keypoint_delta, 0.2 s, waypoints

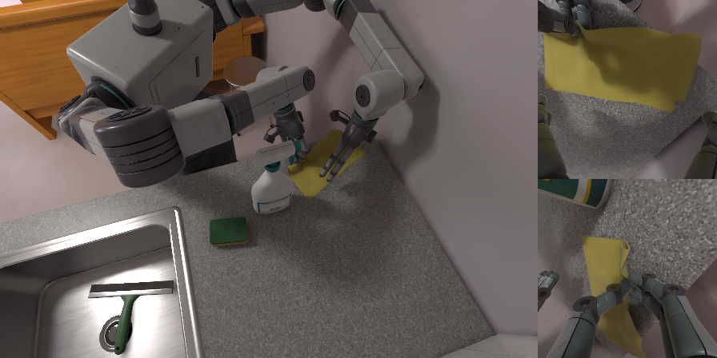R 89 666 425, 33 87 -37, -58 50 64, 0, tips 0 -4 146, 12 9 147, -12 8 146. L 217 639 413, -3 100 -3, 67 4 74, 126, tips 0 101 127, 12 -102 129, -12 -102 129. Camera 1602, -1 88 47, 100 1 0

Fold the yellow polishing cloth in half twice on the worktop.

R500500500t500513493i500490496m500491496 L500502500t500501498i500500500m500500500
